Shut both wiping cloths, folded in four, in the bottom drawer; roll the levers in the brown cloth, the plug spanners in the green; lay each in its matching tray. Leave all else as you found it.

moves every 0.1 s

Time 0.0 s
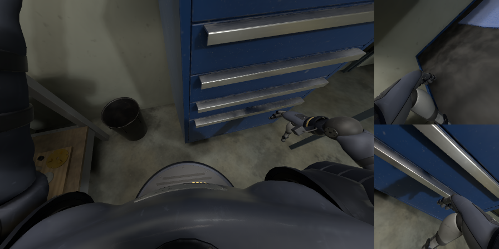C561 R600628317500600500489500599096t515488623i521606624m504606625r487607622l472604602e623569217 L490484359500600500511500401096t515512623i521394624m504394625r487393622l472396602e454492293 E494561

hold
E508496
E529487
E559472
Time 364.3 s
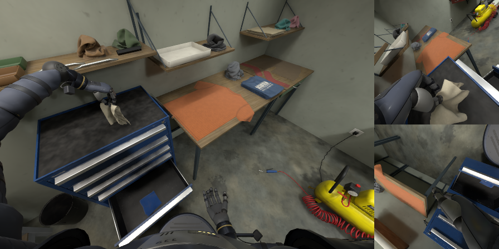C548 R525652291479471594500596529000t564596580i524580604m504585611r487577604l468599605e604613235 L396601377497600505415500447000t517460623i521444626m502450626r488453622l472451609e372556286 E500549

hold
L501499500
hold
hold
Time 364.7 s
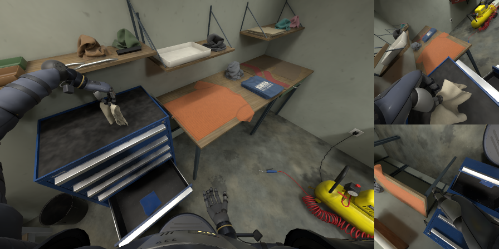C548 R525652291479471594500596529000t564596580i524580604m504585611r487577604l468599605e604613235 L396600377497600505415500447000t517460623i521444626m502450626r488453622l472451609e372555286 E500549

hold
hold
hold
hold
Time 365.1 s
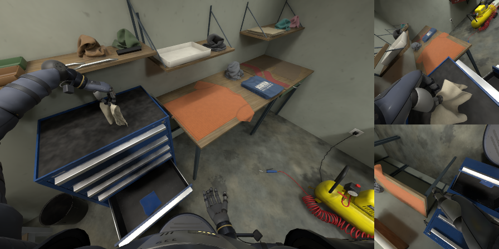C548 R525652291479471594500596529000t564596580i524580604m504585611r487577604l468599605e604613235 L396600377497600505415500447000t517460623i521444626m502450626r488453622l472451609e372555286 E500549

L500500500
hold
hold
hold
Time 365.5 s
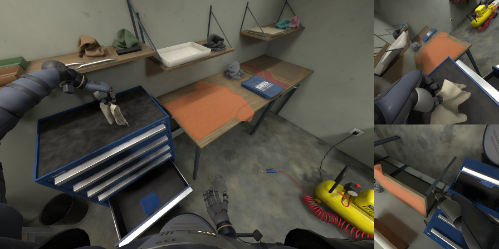C548 R525652291479471594500596529000t564596580i524580604m504585611r487577604l468599605e604613235 L396600377497600505415500447000t517460623i521444626m502450626r488453622l472451609e372555286 E500549

hold
hold
hold
hold
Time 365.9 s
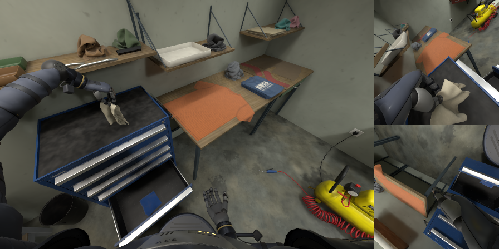C548 R525652291479471594500596529000t564596580i524580604m504585611r487577604l468599605e604613235 L396600377497600505415500447000t517460623i521444626m502450626r488453622l472451609e372555286 E500549

hold
hold
L505500494
L510500488500500499500
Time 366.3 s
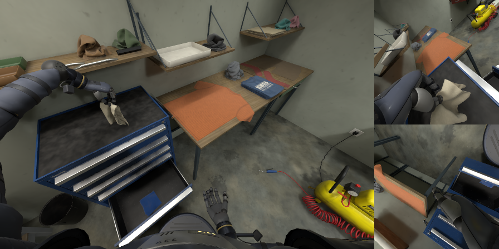C548 R525652291479471594500596529000t564596580i524580604m504585611r487577604l468599605e604613235 L397600376497600505415500447000t517460623i521444626m502450626r488453622l472451609e371555285 E500549

L514500482501501499500
L517499477501501498500
L521500473501502498500
L524500470500502497500
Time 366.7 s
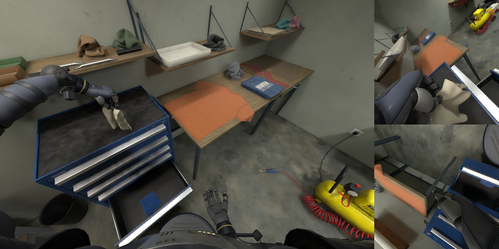C548 R525652291479471594500596529000t564596580i524580604m504585611r487577604l468599605e604613235 L404600367499600506414502448000t517460623i521444626m502450626r488453622l472451609e366556278 E500549

L525500470500502497500
L525500471500502497500
L524500472501502497500
L523500472501502497500
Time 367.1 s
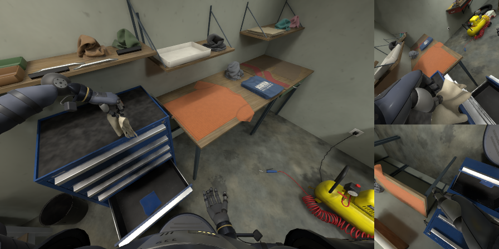C548 R525652291479471594500596529000t564596580i524580604m504585611r487577604l468599605e604613235 L414600356502600507413505451000t517460623i521444626m502450626r488453622l472451609e362556269 E500549

L523500472500502497500
L524501472500502497500
L524506472500502496500
L522513473500502496500
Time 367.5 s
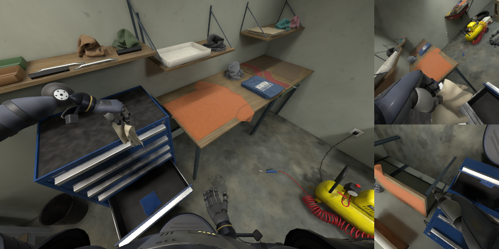C548 R525652291479471594500596529000t564596580i524580604m504585611r487577604l468599605e604613235 L426601342508599508412510454000t517460623i521444626m502450626r488453622l472451609e359555262 E500549

L519520476500501497500
L516525479500501497500
L513530482
L510532485499501498500
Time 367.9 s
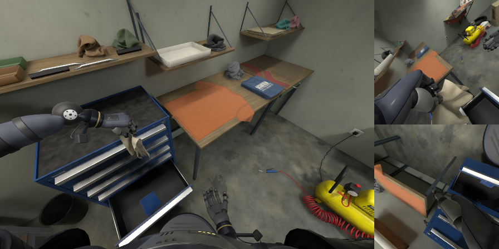C548 R525652291479471594500596529000t564596580i524580604m504585611r487577604l468599605e604613235 L433611333511599508412514455000t517460623i521444626m502450626r488453622l472451609e358557258 E500549

L508535488499500498500
L506536490
L504536492e502506504
L503536494
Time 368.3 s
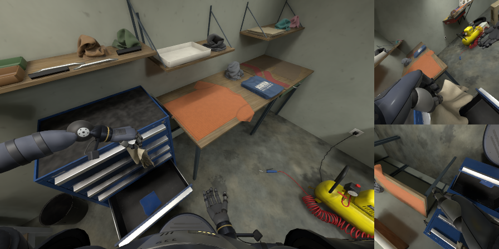C548 R525652291479471594500596529000t564596580i524580604m504585611r487577604l468599605e604613235 L436627328513599507412515455000t517460623i521444626m502450626r488453622l472451609e358560258 E500549

L502537495501499500500
L502539496
L501536497
L500531498
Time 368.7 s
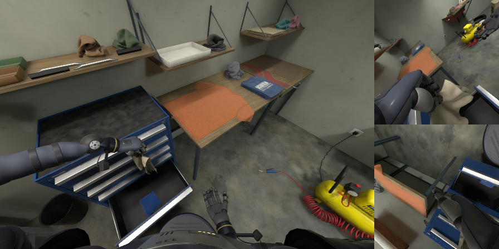C548 R525652291479471594500596529000t564596580i524580604m504585611r487577604l468599605e604613235 L436643326513599507413515454000t517460623i521444626m502450626r488453622l472451609e360565261 E500549

L499524499
L500518499500499500500
L500509500
L500503500
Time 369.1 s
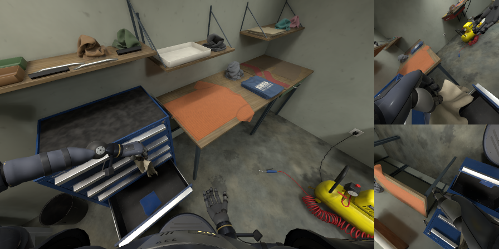C548 R525652291479471594500596529000t564596580i524580604m504585611r487577604l468599605e604613235 L436651326513599507413515453000t517460623i521444625m502450626r488453622l472451609e361569262 E500549

hold
hold
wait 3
L500499499
hold
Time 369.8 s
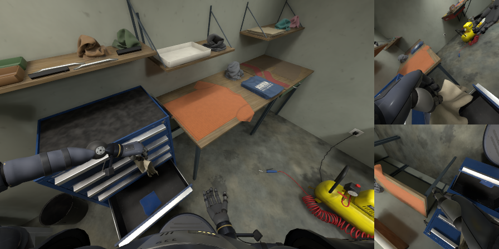C548 R525652291479471594500596529000t564596580i524580604m504585611r487577604l468599605e604613235 L436651326513599508413515453000t517460623i521444626m502450626r488453622l472451609e361569262 E500549

hold
hold
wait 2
R500502500 L500502500
R500505500e500505500 L500505500e500504501
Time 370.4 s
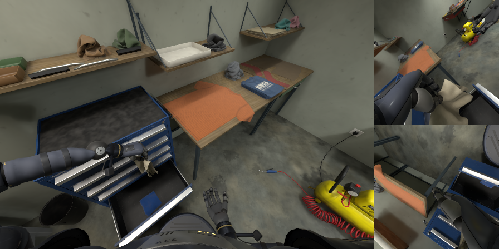C548 R525653291479471594500596529000t564596580i524580604m504585611r487577604l468599605e603613235 L436651326513599508413515453000t517460623i521444626m502450626r488453622l472451609e361569262 E500549

R500509500e501510500 L500509500e500508501
R500512500e501514500 L500512500e500512500
R501515500e501516500 L500516500e500516500
R500519500e500519500 L500519500e500520500
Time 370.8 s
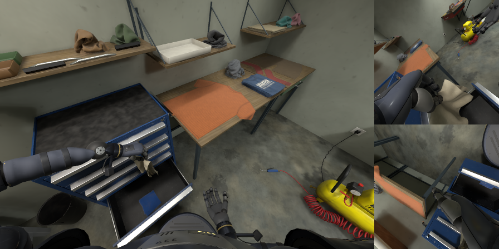C548 R525652291479471594500596529000t564596580i524580604m504585611r487577604l468599605e604611235 L436651326513599508413515453000t517460623i521444626m502450626r488453622l472451609e361567263 E500549

R500523500e499521500 L500523500e501522501
R500526500e498522500 L500526500e501523501
R500525500e499522500 L500525500e501523501
R500523500e500522500 L500523500e500522500
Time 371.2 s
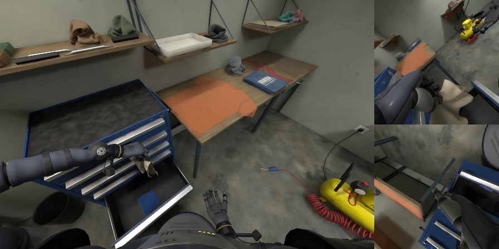C548 R525654291479471594500596529000t564596580i524580604m504585611r487577604l468599605e603612235 L436653326513599508413515453000t517460623i521444626m502450626r488453622l472451609e362568263 E500549

R500521500e500521500 L500521500e500521500
R500520500e500520500 L500520500e500520500
R500519500e500520500 L500519499e500519500
R500520500e500520500 L500520499e500520500
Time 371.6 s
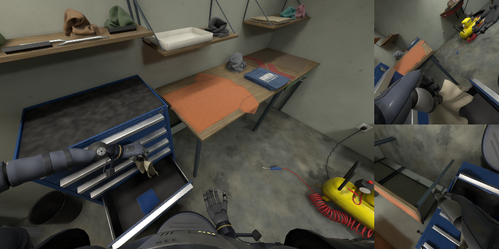C548 R525654291479471594500596529000t564596580i524580604m504585611r487577604l468599605e603612235 L436653326513599508413515453000t517460623i521444625m502450626r488453622l472451609e362568263 E500549

R500519499e500520500 L500519500e500520500
R500519499e501520500 L500519500e500520500
R500520500e500521500 L500520500e500521500
R500521500e500521500 L500520500e500521500
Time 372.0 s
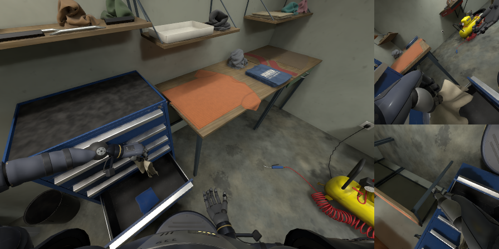C548 R525654291479471594500596529000t564596580i524580604m504585611r487577604l468599605e603612235 L436653326513599508413515453000t517460623i521444626m502450626r488453622l472451609e362568263 E500549

R500522500e500521500 L500521500e500521500
R500521500e500521500 L500521500e500521500
R500520500e501521500 L500520500e500521500
R500521500e500521500 L500521500e500521500
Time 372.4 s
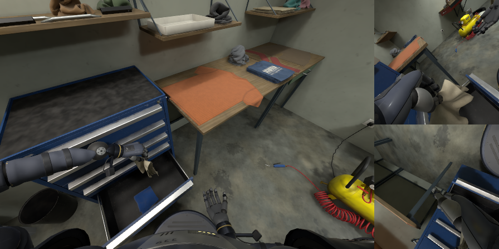C548 R525654291479471594500596529000t564596580i524580604m504585611r487577604l468599605e603612235 L436652326513599508413515453000t517460623i521444626m502450626r488453622l472451609e362568263 E500549

R500521500e500520500 L500521500e500521500
R500519500e500520500 L500520500e500520500
R500520500e500520500 L500520500e500520500
R501520500e500520500 L500520500e500520500
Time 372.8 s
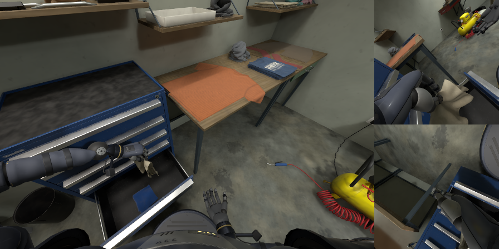C548 R525654291479471594500596529000t564596580i524580604m504585611r487577604l468599605e603612235 L436653326513599508413515453000t517460623i521444626m502450626r488453622l472451609e362568263 E500549

R500521500e500520500 L500521500e500521500
R500520500e500520500 L500519500e500520500
R500520500e500520500 L500519500e500520500
R500520500e500520500 L500519500e500520500
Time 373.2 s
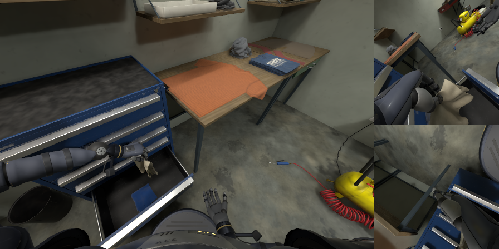C548 R525654291479471594500596529000t564596580i524580604m504585611r487577604l468599605e603612235 L436653326513599508413515453000t517460623i521444626m502450626r488453622l472451609e362568263 E500549

R500520500e500520500 L500520499e500520500
R500519500e501520500 L500519500e500519500
R500520500e500521500 L500520500e500521500
R500521500e500521500 L500521500e500522500
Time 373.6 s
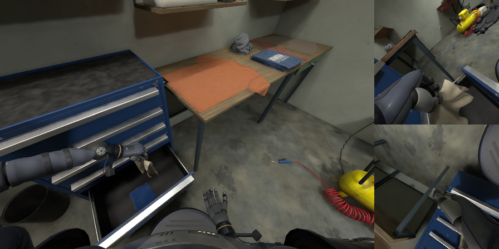C548 R525654291479471594500596529000t564596580i524580604m504585611r487577604l468599605e603612235 L436653326513599508413515453000t517460623i521444626m502450626r488453622l472451609e362568263 E500549

R500521500e500521500 L500521500e500521500
R500520500e500521500 L500521500e500521501
R500519500e501521500 L500519500e500520500
R500517500e502520500 L500516500e499519499
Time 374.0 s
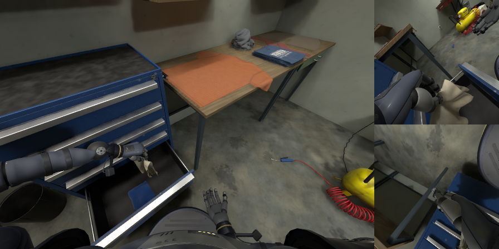C548 R525653291479471594500596529000t564596580i524580604m504585611r487577604l468599605e603612235 L436652326513599508413515453000t517460623i521444625m502450626r488453622l472451609e362568263 E500549

R500513500e502517500 L500513500e499516499
R500508500e501511500 L500509500e500511500
R501505500 L500505500e500505500
hold
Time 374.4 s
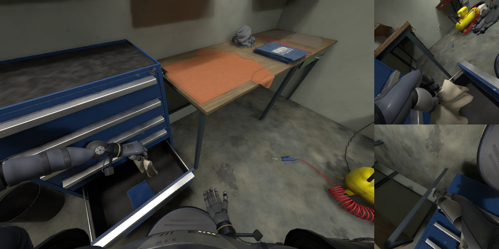C548 R525652291480471594500596529000t564596580i524580604m504585611r487577604l468599605e604612235 L436651326513599508413515453000t517460623i521444626m502450626r488453622l472451609e361568262 E500549

hold
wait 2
R499501500 L500501500
R500505500e500505500 L500504500e500505500
R500510500e500510500 L500510500e500511500
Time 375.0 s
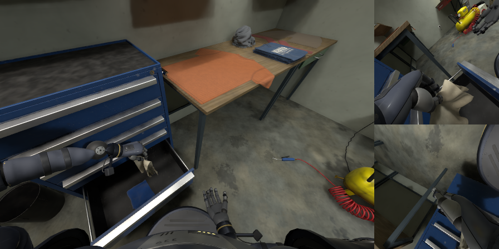C548 R525652291479471594500596529000t564596580i524580604m504585611r487577604l468599605e604613235 L436651326513599508413515453000t517460623i521444626m502450626r488453622l472451609e361568263 E500549

R500515500e500516500 L500516499e500516500
R500520500e500520500 L500520500e500520500
R500525500e499523500 L500524500e501523501
R500527500e498523500 L500527500e501524501
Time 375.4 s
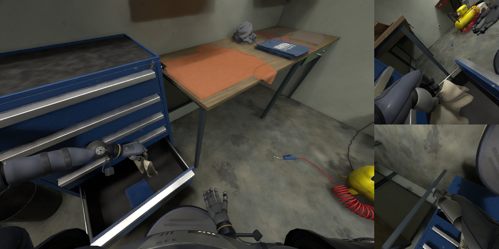C548 R525653291479471594500596529000t564596580i524580604m504585611r487577604l468599605e603613235 L436652326513599508413515453000t517460623i521444626m502450626r488453622l472451609e361568263 E500549

R500524500e499522500 L500524500e501523501
R500521499e500521500 L500521500e500522500
R500520499e500521500 L500520500e500521500
R500521500e500521500 L500521499e500521500
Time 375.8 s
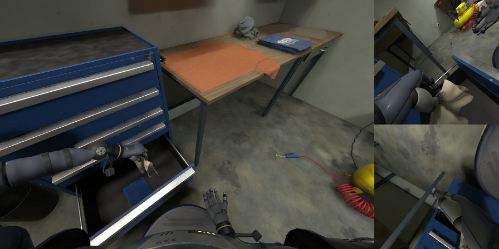C548 R525654291479471594500596529000t564596580i524580604m504585611r487577604l468599605e603613235 L436653326513599508413515453000t517460623i521444626m502450626r488453622l472451609e362569263 E500549

R500522501e500521500 L500522500e500521501
R500522500e500521500 L500522500e500522501
R500520500e500521500 L500520500e500521500
R500520500e500521500 L500520500e500521500
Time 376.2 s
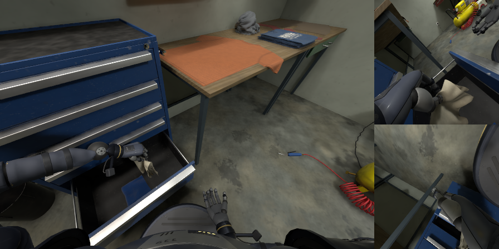C548 R525654291479471594500596529000t564596580i524580604m504585611r487577604l468599605e603613235 L436653326513599508413515453000t517460623i521444626m502450626r488453622l472451609e362569263 E500549

R500521500e500521500 L500520500e500521500
R500522500e500521500 L500522500e500522500
R500521500e500521500 L500521500e500521500
R500520500e500521500 L500520500e500521500
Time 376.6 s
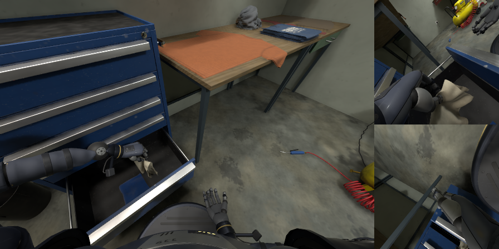C548 R525654291479471594500596529000t564596580i524580604m504585611r487577604l468599605e603613235 L436653326513599508413515453000t517460623i521444626m502450626r488453622l472451609e362569263 E500549

R500521500e500521500 L500520500e500521500
R500521500e500521500 L500521500e500521500
R500520500e500521500 L500520500e500521500
R500517500e501520500 L500517500e499519500
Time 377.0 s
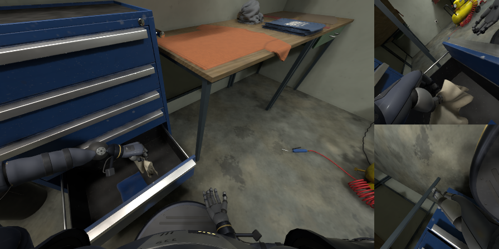C548 R525654291479471594500596529000t564596580i524580604m504585611r487577604l468599605e603613235 L436652326513599508413515453000t517460623i521444626m502450626r488453622l472451609e362569263 E500549

R500512500e502516500 L500512500e499515499
R500506500e501509500 L500506500e499508499
hold
hold
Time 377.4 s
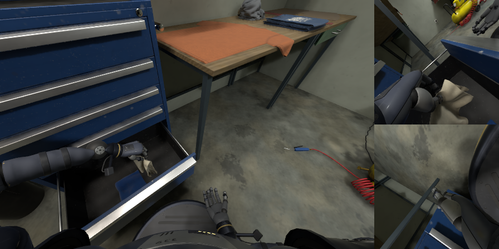C548 R525652291480471594500596529000t564596580i524580604m504585611r487577604l468599605e604613235 L436651326513599508413515453000t517460623i521444626m502450626r488453622l472451609e361568262 E500549

hold
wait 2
L501501499
L502503498
L502506496
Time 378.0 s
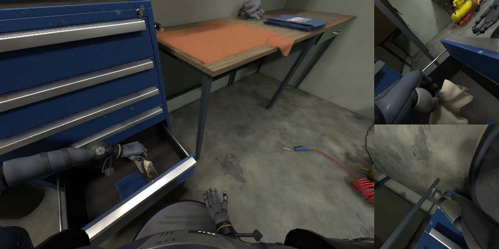C548 R525652291479471594500596529000t564596580i524580604m504585611r487577604l468599605e604613235 L436651326513599508413515453000t517460623i521444626m502450626r488453622l472451609e361568263 E500549

L503510494500499500500
L504513493500498500500
L505516492500498499500
L504518492500498499500
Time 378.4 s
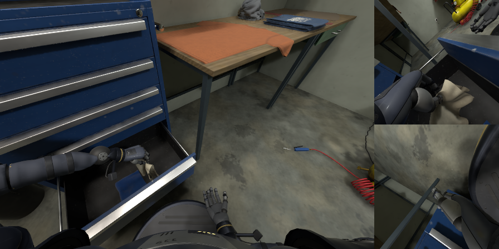C548 R525652291479471594500596529000t564596580i524580604m504585611r487577604l468599605e604613235 L438657323514599508414516452000t517460623i521444625m502450626r488453622l472451609e362570263 E500549

L503519494
L502519496501499500500
L502520497
L502520497500499500500
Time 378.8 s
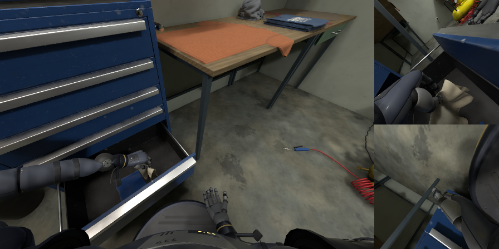C548 R525652291479471594500596529000t564596580i524580604m504585611r487577604l468599605e604613235 L439665321514599509415516450000t517460623i521444625m502450626r488453622l472451609e364574264 E500549

L502520498
L502520500
L504518505
L505515509501500499500
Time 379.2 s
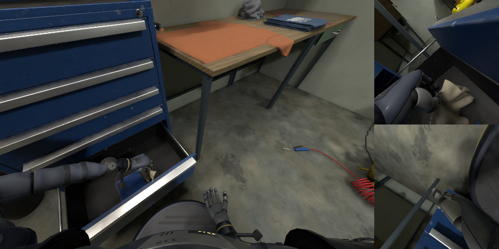C548 R525652291479471594500596529000t564596580i524580604m504585611r487577604l468599605e604613235 L441674321514599508415516450000t517460623i521444625m502450626r488453622l472451609e366580265 E500549

L507511514
L507509516501500499500
L508506518
L508507517
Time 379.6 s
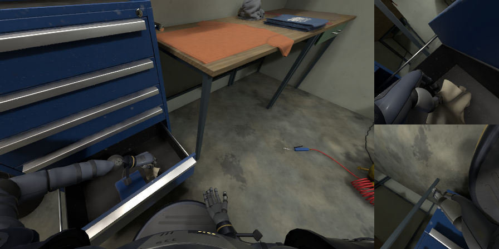C548 R525652291479471594500596529000t564596580i524580604m504585611r487577604l468599605e604613235 L444678328516598509415518450000t517460623i521444625m502450626r488453622l472451609e371587268 E500549

L508506518501500499500
L508508517
L507510515501500498500
L507511514502500497500
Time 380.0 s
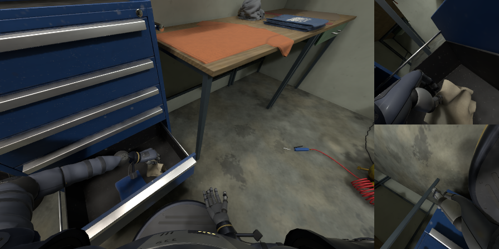C548 R525652291479471594500596529000t564596580i524580604m504585611r487577604l468599605e604613235 L447681335518598510416520450000t517460623i521444626m502450626r488453622l472451609e376593270 E500549

L507512513502500497500
L507512514502500497500
L507513515502500497500
L507514515502500497500
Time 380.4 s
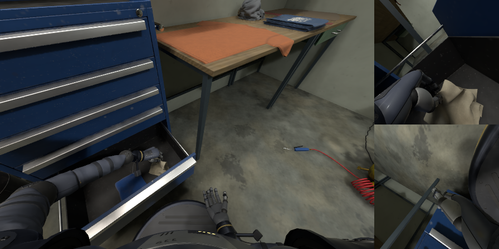C548 R525652291479471594500596529000t564596580i524580604m504585611r487577604l468599605e604613235 L450687341522597513417526451000t517460623i521444625m502450626r488453622l472451609e383602270 E500549

L507513515502499497500
L506513514503499497500
L505513513503500497500
L506514512502500497500
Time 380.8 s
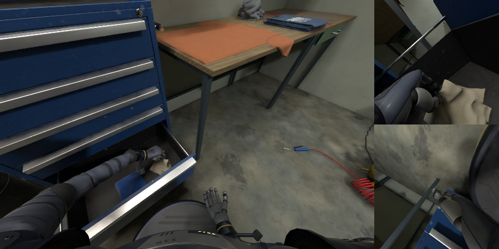C548 R525652291479471594500596529000t564596580i524580604m504585611r487577604l468599605e604613235 L453692347527595516418531452000t517460623i521444625m502450626r488453622l472451609e393610271 E500549

L506514513502500497500
L506514513503500496500
L505513512503500497500
L505512510502500497500
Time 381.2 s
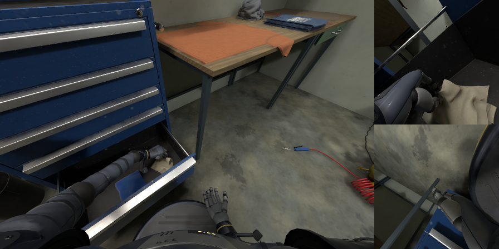C548 R525652291479471594500596529000t564596580i524580604m504585611r487577604l468599605e604613235 L456698353532593519420537453000t517460623i521444626m502450626r488453622l472451609e405615274 E500549

L504509508
L503506506501500499500
L501503504501499499500
hold
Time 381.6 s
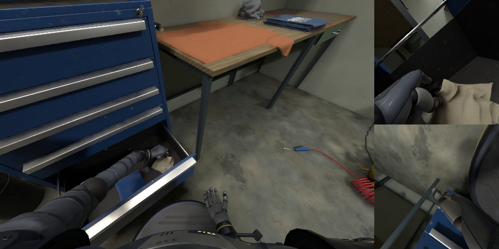C548 R525652291479471594500596529000t564596580i524580604m504585611r487577604l468599605e604613235 L458701356535591521421540453000t517460623i521444626m502450626r488453622l472451609e412617278 E500549

hold
hold
hold
Lm501495500r501496500l499496500
hold
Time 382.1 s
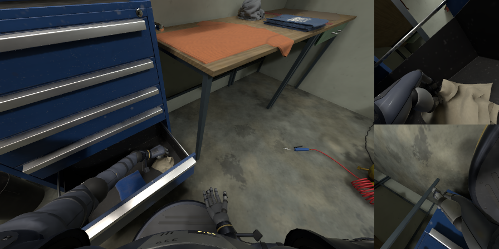C548 R525652291479471594500596529000t564596580i524580604m504585611r487577604l468599605e604613235 L457701356534591521421540453000t517459623i521444626m503447626r488451621l472449609e412617278 E500549

Lm501495500r501496500
Lm501495500r500496500l500496500
Li499513495m501495500r500496500l500496500
Lm501495500r500496500l500496500
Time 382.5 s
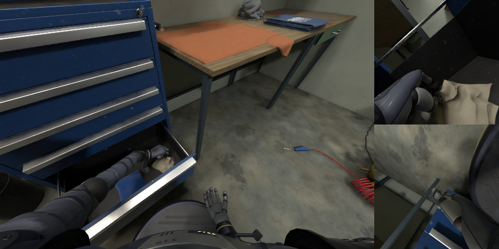C548 R525652291479471594500596529000t564596580i524580604m504585611r487577604l468599605e604613235 L457701356534591521421540453001t516457622i521443626m504440626r489446621l472444609e412617278 E500549

Lm501495499r500496500l500495500
Lm500496499r500496500l500494501
Lm500496499r500496500l500494501
Lm500495500r500496500l500494500
